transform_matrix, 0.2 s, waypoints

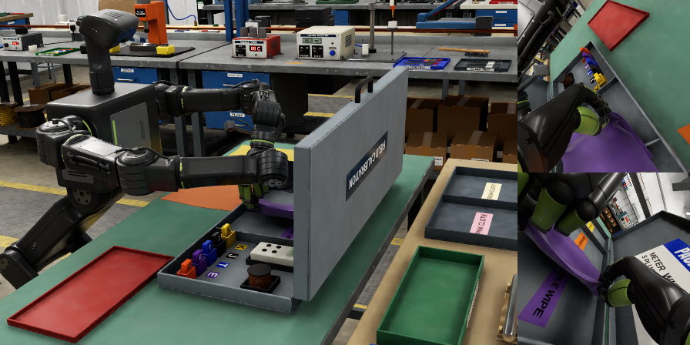R 676 -60 70, 31 25 -92, 0 96 26, 0, tips 17 45 122, 24 59 125, 6 57 125, -10 43 56, -22 42 51. L 504 -62 69, 5 11 -99, 0 99 11, 0, tips 14 -44 122, 23 -56 125, 6 -56 125, -10 -43 56, -22 -42 51. Base. Camera 1179 -1362 679, -42 84 -34, 90 44 -5
right matrix: -0.950 0.005 0.313 0.676 0.086 0.965 0.248 -0.060 -0.301 0.263 -0.917 0.070; gripper: 0.000; thumb: 0.017 0.045 0.122; index: 0.024 0.059 0.125; middle: 0.006 0.057 0.125; ring: -0.010 0.043 0.056; little: -0.022 0.042 0.051
left matrix: -0.999 0.001 0.050 0.504 0.007 0.993 0.115 -0.062 -0.049 0.115 -0.992 0.069; gripper: 0.000; thumb: 0.014 -0.044 0.122; index: 0.023 -0.056 0.125; middle: 0.006 -0.056 0.125; ring: -0.010 -0.043 0.056; little: -0.022 -0.042 0.051
base: 0.000 0.000 0.000

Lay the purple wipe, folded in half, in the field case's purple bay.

right matrix: -0.950 0.005 0.312 0.676 0.086 0.966 0.246 -0.073 -0.300 0.260 -0.918 0.058; thumb: 0.016 0.051 0.120; index: 0.023 0.053 0.123; middle: 0.006 0.051 0.123; ring: -0.010 0.044 0.055; little: -0.021 0.041 0.052
left matrix: -0.999 0.001 0.052 0.504 0.007 0.994 0.112 -0.075 -0.051 0.112 -0.992 0.058; thumb: 0.018 -0.065 0.111; index: 0.021 -0.043 0.120; middle: 0.005 -0.043 0.118; ring: -0.010 -0.044 0.056
